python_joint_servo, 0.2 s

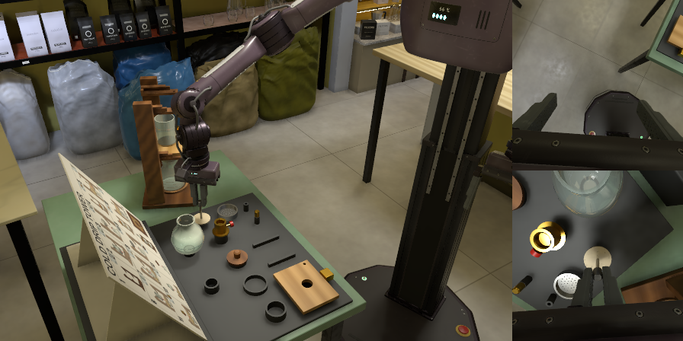R joints 32 46 -41 44 -62 -25 38, 459 -474 87, 0 0 -100, 47 -88 0, 12. L joints -55 23 -14 144 19 -67 8, 255 198 255, 34 -1 -94, 0 -100 1, 110. Torso joints 898. Base. Camera 1144 289 866, -64 -53 -56, -63 77 0
right.servo_j([0.560, 0.796, -0.714, 0.773, -1.087, -0.431, 0.656])
right.gripper.move(0.012)
left.servo_j([-0.958, 0.400, -0.244, 2.515, 0.329, -1.165, 0.141])
left.gripper.move(0.110)
torso.move(0.898)
base.move(0.000, 0.000, 0.000)

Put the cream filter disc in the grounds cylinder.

right.servo_j([0.539, 0.851, -0.684, 0.879, -1.151, -0.445, 0.724])
right.gripper.move(0.008)
